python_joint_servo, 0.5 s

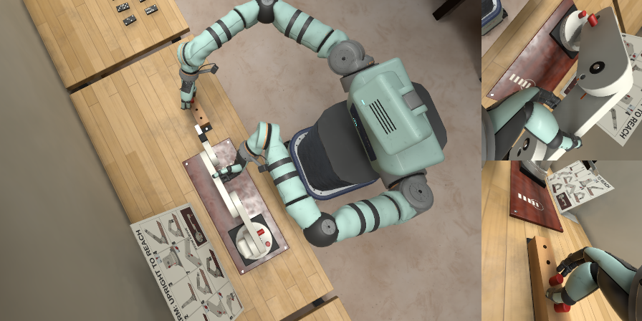R joints 71 76 -52 79 127 -68 -17, 624 -340 856, 0 0 -100, 66 75 0, 32, tips 13 17 104, 18 62 105, 4 62 105. L joints 120 29 -81 91 95 -119 -50, 622 -17 1039, 99 15 0, 3 -16 99, 57, tips 12 -4 104, 17 -74 105, 3 -74 105. Torso joints 141. Base. Camera 591 94 2055, -5 -14 -99, -94 34 0
right.servo_j([1.246, 1.328, -0.906, 1.379, 2.216, -1.192, -0.300])
right.gripper.move(0.032)
right.move_thumb(0.013, 0.017, 0.104)
right.move_index(0.018, 0.062, 0.105)
right.move_middle(0.004, 0.062, 0.105)
left.servo_j([2.103, 0.501, -1.408, 1.582, 1.659, -2.085, -0.868])
left.gripper.move(0.057)
left.move_thumb(0.012, -0.004, 0.104)
left.move_index(0.017, -0.074, 0.105)
left.move_middle(0.003, -0.074, 0.105)
torso.move(0.141)
base.move(0.000, 0.000, 0.000)

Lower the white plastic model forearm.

right.servo_j([1.246, 1.330, -0.907, 1.384, 2.213, -1.190, -0.296])
right.gripper.move(0.033)
right.move_index(0.018, 0.061, 0.105)
left.servo_j([2.119, 0.459, -1.492, 1.555, 1.732, -2.187, -0.916])
left.gripper.move(0.042)
left.move_thumb(0.013, -0.040, 0.097)
left.move_index(0.018, -0.049, 0.101)
left.move_middle(0.004, -0.061, 0.103)
